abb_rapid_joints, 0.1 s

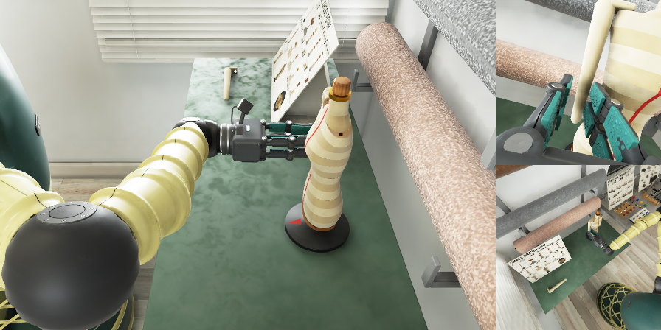R joints 127 60 40 136 1 87 114, 727 -352 178, 94 -35 -3, -35 -94 0, 27. Torso joints 405. Base. Camera 373 -929 698, 28 70 -66, 93 -36 1
MoveAbsJ [127.1,60.4,40.2,135.7,1.3,87.4,113.8], vmax, fine, tool0;
g_MoveTo 27.1;
Set_torso [404.8];
Set_base [0.0,0.0,0.0];

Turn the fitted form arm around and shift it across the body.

MoveAbsJ [127.3,60.0,41.0,137.9,3.9,90.9,113.6], vmax, fine, tool0;
Set_base [-0.1,0.0,0.0];
